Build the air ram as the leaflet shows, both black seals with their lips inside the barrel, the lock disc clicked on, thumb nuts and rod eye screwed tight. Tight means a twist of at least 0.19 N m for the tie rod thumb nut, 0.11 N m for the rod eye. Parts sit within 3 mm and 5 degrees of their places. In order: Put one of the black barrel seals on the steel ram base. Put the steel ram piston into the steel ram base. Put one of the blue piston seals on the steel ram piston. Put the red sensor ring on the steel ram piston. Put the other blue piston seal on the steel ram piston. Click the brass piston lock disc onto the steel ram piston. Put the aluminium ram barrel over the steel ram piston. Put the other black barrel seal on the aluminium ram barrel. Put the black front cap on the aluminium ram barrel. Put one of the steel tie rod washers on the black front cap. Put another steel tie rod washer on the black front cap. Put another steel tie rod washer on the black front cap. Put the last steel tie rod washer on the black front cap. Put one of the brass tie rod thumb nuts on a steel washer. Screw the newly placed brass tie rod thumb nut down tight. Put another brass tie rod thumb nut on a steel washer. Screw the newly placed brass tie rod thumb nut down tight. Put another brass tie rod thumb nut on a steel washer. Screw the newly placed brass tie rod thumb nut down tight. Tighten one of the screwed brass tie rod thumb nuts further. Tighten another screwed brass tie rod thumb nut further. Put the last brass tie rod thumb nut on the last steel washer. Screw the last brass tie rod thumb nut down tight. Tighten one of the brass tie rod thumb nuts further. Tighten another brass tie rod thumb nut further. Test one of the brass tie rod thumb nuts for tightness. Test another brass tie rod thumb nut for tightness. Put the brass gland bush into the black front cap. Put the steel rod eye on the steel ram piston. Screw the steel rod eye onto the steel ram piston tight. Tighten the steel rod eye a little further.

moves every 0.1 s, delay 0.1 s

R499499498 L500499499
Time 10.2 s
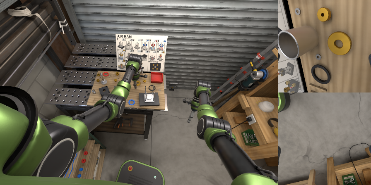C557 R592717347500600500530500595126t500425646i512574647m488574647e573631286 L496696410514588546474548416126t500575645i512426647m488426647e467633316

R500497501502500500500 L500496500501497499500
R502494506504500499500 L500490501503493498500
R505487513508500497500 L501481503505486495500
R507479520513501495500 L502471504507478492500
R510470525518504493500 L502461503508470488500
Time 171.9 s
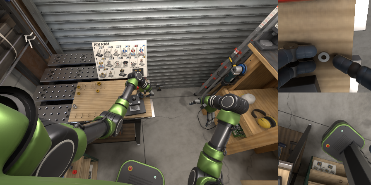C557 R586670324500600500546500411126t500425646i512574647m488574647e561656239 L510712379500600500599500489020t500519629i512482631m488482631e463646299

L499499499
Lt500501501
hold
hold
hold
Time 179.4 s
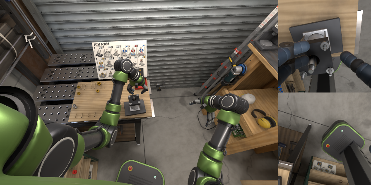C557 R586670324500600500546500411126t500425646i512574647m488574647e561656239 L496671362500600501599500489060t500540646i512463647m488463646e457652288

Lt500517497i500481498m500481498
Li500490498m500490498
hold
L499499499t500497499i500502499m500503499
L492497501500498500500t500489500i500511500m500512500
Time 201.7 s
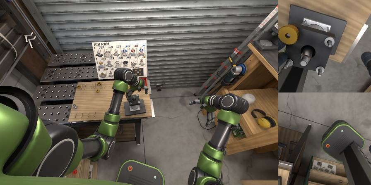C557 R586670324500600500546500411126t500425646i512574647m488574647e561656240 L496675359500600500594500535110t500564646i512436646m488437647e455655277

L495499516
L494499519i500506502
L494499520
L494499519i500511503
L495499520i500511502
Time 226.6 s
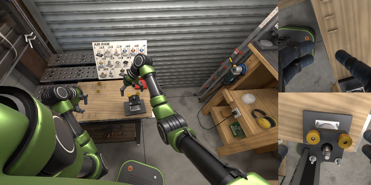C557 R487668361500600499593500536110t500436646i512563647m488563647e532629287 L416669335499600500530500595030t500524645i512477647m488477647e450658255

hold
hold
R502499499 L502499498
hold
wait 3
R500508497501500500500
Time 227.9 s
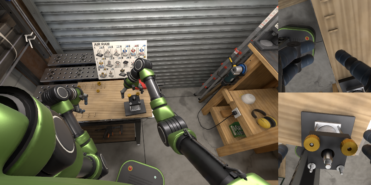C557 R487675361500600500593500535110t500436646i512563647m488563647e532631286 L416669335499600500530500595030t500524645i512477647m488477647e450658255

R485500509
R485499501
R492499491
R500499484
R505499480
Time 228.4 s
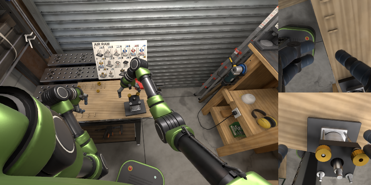C557 R482675362500600500593500536111t500436646i512563647m488566646e530627288 L416669335499600500530500595030t500524645i512477647m488477647e450658254

R506499478m500495501
R507499478m500492502
R507499479500501500500m500490502
R505499478m500490502
R504499477i500493501m500497500
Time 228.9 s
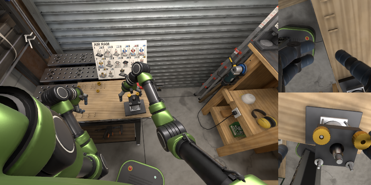C557 R485675355500600501593500536113t500436646i512570645m488562647e531634282 L416669335499600500530500595030t500524645i512477647m488477647e449658255

R504499479i500490502m500501500
R506499484i500489503m500503500
R510499496i500491502
R513499510i500498501
R509500523i500502500 L501499500
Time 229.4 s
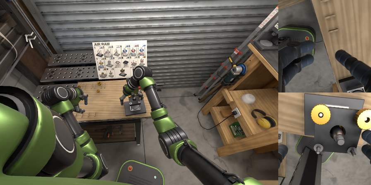C557 R487675350500600501594500535108t500436646i512560647m488563647e534639277 L416669335499600500530500595030t500524645i512477647m488477647e450658255

R500499531
R491499533i500502499
R485499530
R482499517
R483498504
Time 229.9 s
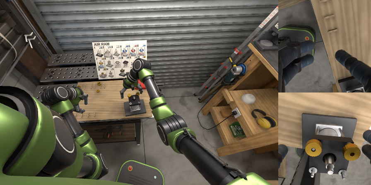C557 R485676363500600500594500535109t500436646i512563647m488563647e531628288 L416669335499600500530500595030t500524645i512477647m488477647e450658255

R491498491
R500499485
R506499481
R506499478m500494501
R507499477m500491501
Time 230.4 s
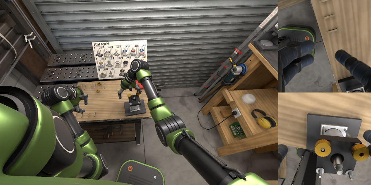C557 R483675359500600501593500536113t500436646i512563646m488570645e530630285 L416669335499600500530501595030t500524645i512477647m488477647e450658254

R507499478m500490502
R505499478m500491502
R504499477i500493502m500497501
R503499479i500490503m500501500
R506499484i500488504m500503500
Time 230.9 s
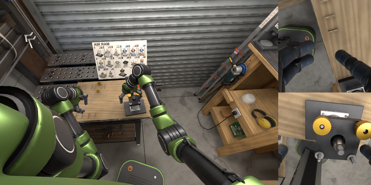C557 R485675351500600501593500536112t500436646i512570645m488560647e532637279 L416669335499600500530500595030t500524645i512477647m488477647e449658255

R511500497i500491503
R514500510i500498501
R509500523i500502499
R500499530i500503499
R490499532
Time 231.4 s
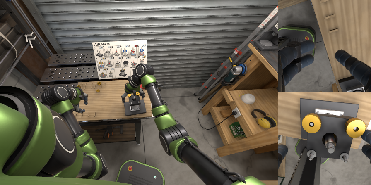C557 R489676354500600500594500535109t500436646i512561647m488563647e534637279 L416669335499600500530500595030t500524645i512477647m488477647e449658255

R485498530
R482498518
R484498504
R491499491
R500499485
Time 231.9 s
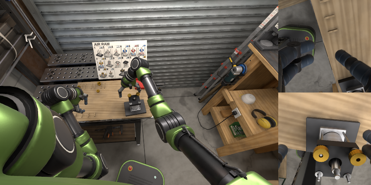C557 R483675363500600500594500535110t500436646i512562647m488564647e530627288 L416669335499600500530500595030t500524645i512477647m488477647e450658255

R505499481m500497500
R506499478m500494501
R507499477m500491502
R507499478m500490502
R505499478i500498500m500490502
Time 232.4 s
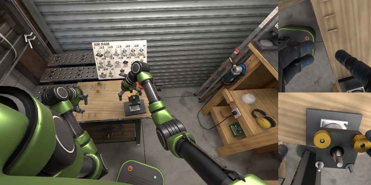C557 R484675356500600501593500536113t500436646i512567646m488565646e531633282 L416669335499600500530500595030t500524645i512477647m488477647e449658255

R504499477i500493501m500497501
R504499479i500490502m500502500
R506499484i500488503
R510499497i500491502
R514499510i500499501
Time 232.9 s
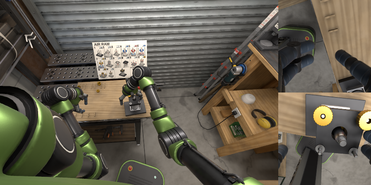C557 R486675349500600501594500535108t500436646i512561647m488562647e533639277 L416669335499600500530500595030t500524645i512477647m488477647e450658255

R509500523i500502500
R501500528
R497499521i500502500
hold
R499498502
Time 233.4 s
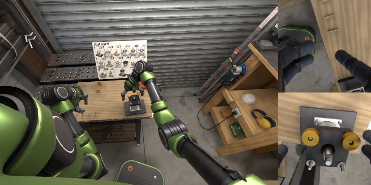C557 R488676358500600500594500535109t500436646i512562647m488562647e533633283 L416669335499600500530501595030t500524645i512477647m488477647e449658255

hold
hold
hold
R495500510
R488500519
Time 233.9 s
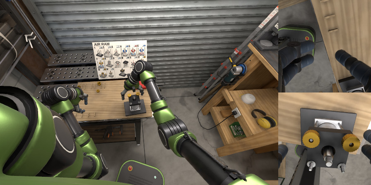C557 R488675359500600500594500535109t500436646i512563647m488562647e533633284 L416669335499600500530500595030t500524645i512477647m488477647e450658255

R483499516
R483499504
R491499491
R500499484
R505499480i500500499
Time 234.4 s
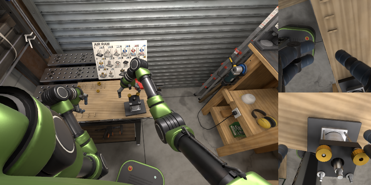C557 R482675362500600501593500536111t500436646i512563647m488566646e530627287 L416669335499600500530501595030t500524645i512477647m488477647e450658254

R506498478m500494501
R506498478m500491502
R507499479m500489502
R505500478i500497501m500490502
R504499476i500493502m500496501
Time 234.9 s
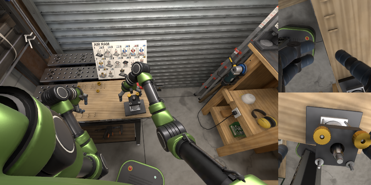C557 R484675355500600501593500536113t500436646i512570644m488562646e531634281 L416669335499600500530500595030t500524645i512477647m488477647e449658255

R504499478i500490503m500502500
R506499484i500488503
R511500497i500490503
R514499511i500498501
R509500523i500502500m500501500
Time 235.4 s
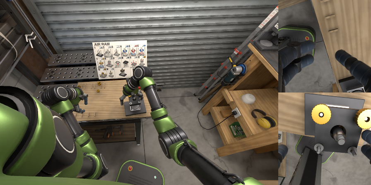C557 R488675351500600501594500535107t500436646i512559648m488562647e534638278 L416669335499600500530500595030t500524645i512477647m488477647e450658256

R500499530i500503499
R490499532
R485498530
R482498518
R484499504i500501500
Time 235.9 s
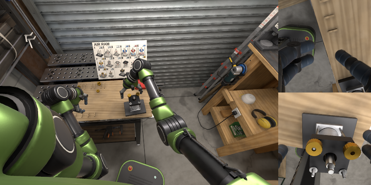C557 R485675362500600500594500535109t500436646i512562647m488563647e532630286 L416669335499600500530500595030t500524645i512477647m488477647e450658255

R491499491
R500499485
R505499480
R506499478m500494501
R506499477m500491502
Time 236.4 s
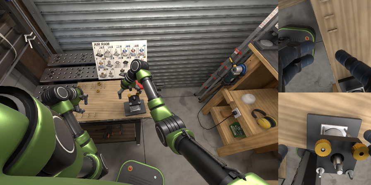C557 R483675359500600501593500536113t500436646i512563647m488570645e530630285 L416669335499600500530501595030t500524645i512477647m488477647e449658254

R507499479m500489502
R505499478m500490502
R504499477i500492502m500496501
R504499478i500489502m500502500
R506499484i500487503
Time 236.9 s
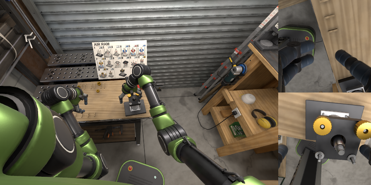C557 R485675351500600501593500536111t500436646i512570645m488559647e532637279 L416669335499600500530500595030t500524645i512477647m488477647e449658255

R511499497i500490502
R514499511i500499500m500502500
R509500523i500503500
R500499530i500504499
R490499532
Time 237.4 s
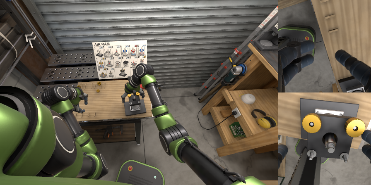C557 R489676354500600500594500535109t500436646i512561647m488563647e534637279 L416669335499600500530500595030t500524645i512477647m488477647e450658255

R485498529
R482499517
R483499504
R491499492
R500499485
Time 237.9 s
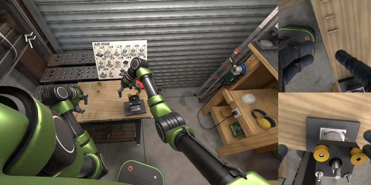C557 R482675363500600500594500535111t500436646i512563646m488565647e530627288 L416669335499600500530500595030t500524645i512477647m488477647e450658255

R506499481m500496500
R506499478m500493501
R506499477m500490502
R506499478m500489502
R505499478i500497501m500490502
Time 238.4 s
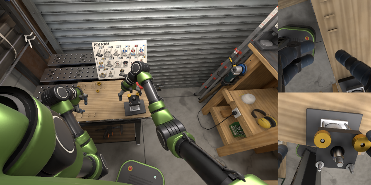C557 R484675356500600501593500536114t500436646i512568645m488566646e531633282 L416669335499600500530500595030t500524645i512477647m488477647e449658255

R504499477i500492502m500496501
R504499479i500489503m500502500
R506499483i500487504
R511499496i500490503m500503500
R514499510i500498501
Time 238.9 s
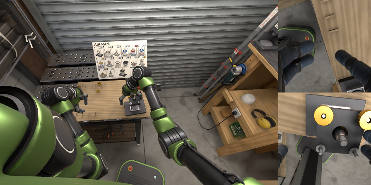C557 R486675349500600501594500535108t500436646i512561647m488561647e533639277 L416669335499600500530500595030t500524645i512477647m488477647e450658255

R509499523i500502499m500501500
R501499529i500504499
R497499522
hold
hold
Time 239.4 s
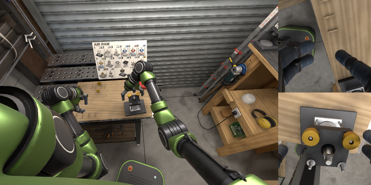C557 R488676358500600500594500535109t500436646i512563647m488563647e533633283 L416669335499600500530501595030t500524645i512477647m488477647e450658255

hold
hold
hold
R494500510
R488499519
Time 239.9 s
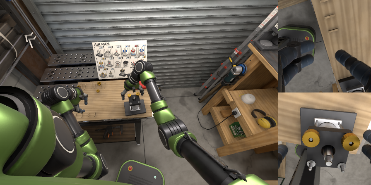C557 R487676359500600500594500535109t500436646i512563647m488563647e533632284 L416669335499600500530500595030t500524645i512477647m488477647e449658255

R483499516
R483499504
R491499492
R500499484
R505499480
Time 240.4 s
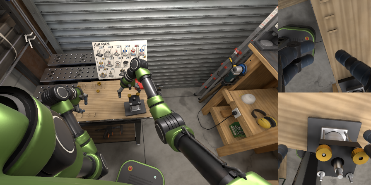C557 R482675362500600500593500536111t500436646i512563647m488567646e530628287 L416669335499600500530501595030t500524645i512477647m488477647e450658254

R506499478m500494501
R506499477m500491502
R507499479m500489503
R505499478m500490502
R504499477i500492502m500497501
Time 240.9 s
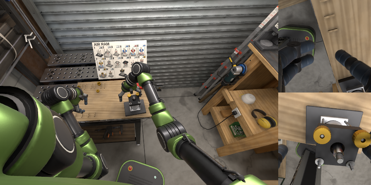C557 R485675354500600501593500536113t500436646i512571645m488562647e531634281 L416669335499600500530500595030t500524645i512477647m488477647e449658255

R504499478i500489502m500502500
R506499483i500487502
R511499497i500490502
R514499511i500499500
R509500523i500503500m500501499
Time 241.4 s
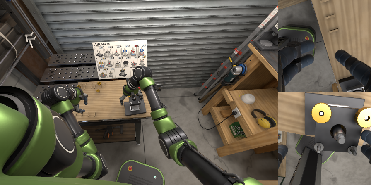C557 R487675350500600501594500535107t500436646i512559647m488562647e534639277 L416669335499600500530500595030t500524645i512477647m488477647e450658256

R500500530i500504500
R490499532i500503500
R485498530
R482498518
R484498504
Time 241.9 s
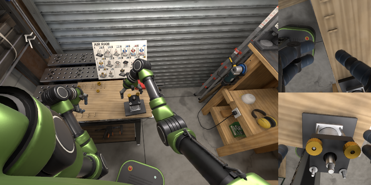C557 R485675362500600500594500535109t500436646i512563647m488563646e532630286 L416669335499600500530500595030t500524645i512477647m488477647e450658255

R491499491
R500499485
R505499480m500496501
R506499478m500493502
R506499477m500490503
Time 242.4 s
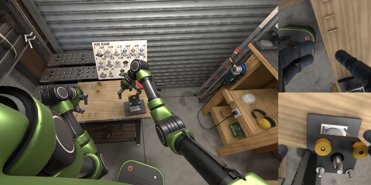C557 R483675359500600501593500536113t500436646i512563647m488570644e530630285 L416669335499600500530501595030t500524645i512477647m488477647e449658254

R506499479m500489503
R505499478m500490503
R504499477i500491502m500497501
R504499478i500489503m500502500
R506499484i500487503m500504499
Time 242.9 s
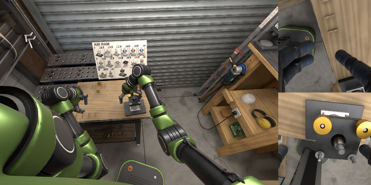C557 R485675351500600501593500535111t500436646i512570645m488559648e532637278 L416669335499600500530500595030t500524645i512477647m488477647e449658255

R511500497i500490502
R514499511i500499500
R509500523i500503499
R500499530i500504499
R490499532
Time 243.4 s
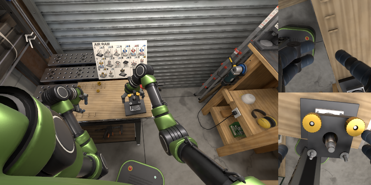C557 R488676355500600500594500535109t500436646i512561647m488563647e534635281 L416669335499600500530500595030t500524645i512477647m488477647e449658255

R485498529
R482498517i500501500
R484499504
R492499492
R500499485
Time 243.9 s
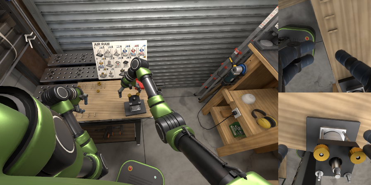C557 R483675363500600500594500535111t500436646i512563647m488565646e530627288 L416669335499600500530500595030t500524645i512477647m488477647e450658255

R505499480m500496501
R506499478m500493501
R506499478m500490502
R506499479m500489502
R505499478m500491502
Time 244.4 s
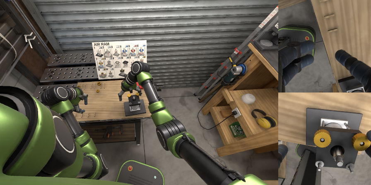C557 R484675356500600501593500536113t500436646i512568645m488565646e531633282 L416669335499600500530500595030t500524645i512477647m488477647e449658255

R504499476i500492502m500497501
R504499478i500489503m500502500
R506499484i500487503
R511500497i500491502m500503500
R514499511i500499500
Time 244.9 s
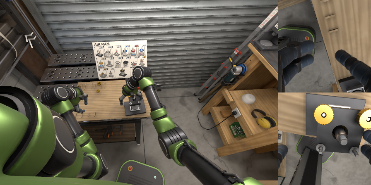C557 R487675349500600501594500535107t500436646i512559647m488562647e534639276 L416669335499600500530500595030t500524645i512477647m488477647e450658256

R509500523i500503500m500501500
R501499528
R497499521
hold
hold
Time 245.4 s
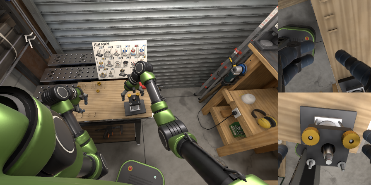C557 R488675358500600500594500535109t500436646i512562647m488563647e533633283 L416669335499600500530501595030t500524645i512477647m488477647e450658255

hold
R501499498
hold
R497500505
R491499516
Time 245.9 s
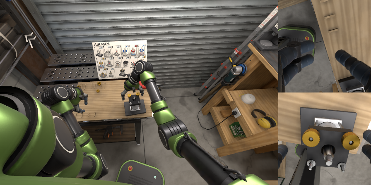C557 R488675358500600500594500535109t500436646i512562647m488563647e533633283 L416669335499600500530500595030t500524645i512477647m488477647e450658255

R485499518
R482499510
R487499497
R496498488
R503499482i500501499
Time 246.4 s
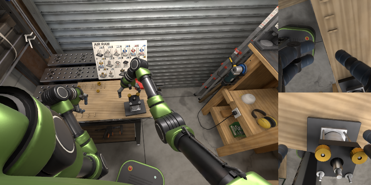C557 R482675362500600501593500536112t500436646i512562647m488568646e530628287 L416669335499600500530501595030t500524645i512477647m488477647e450658254

R506499478m500494501
R506499477m500491502
R506498478m500489502
R506499479m500489502
R504499477i500493502m500493501
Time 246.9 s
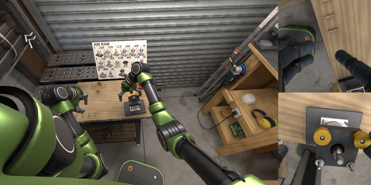C557 R484675355500600501593500536113t500436646i512570644m488563647e531634282 L416669335499600500530500595030t500524645i512477647m488477647e449658255

R504499477i500489503m500501500
R504499480i500487504m500503500
R508498490i500488503m500504500
R514498502i500496501
R515494512i500502500
